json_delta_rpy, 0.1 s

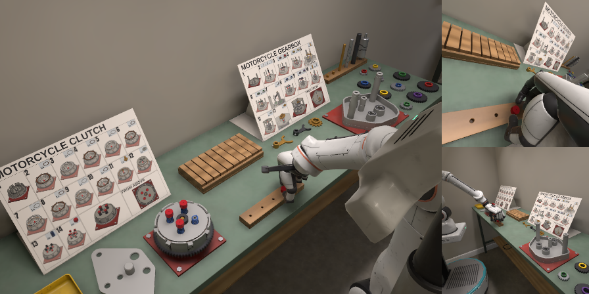R 538 -35 861, 0 0 -100, 95 -30 0, 17, tips 24 40 154, 24 94 156, 9 62 105, -14 57 94, -31 56 84. Base. Camera -198 437 1727, 74 -26 -63, -34 -94 -1

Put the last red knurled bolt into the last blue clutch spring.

{}
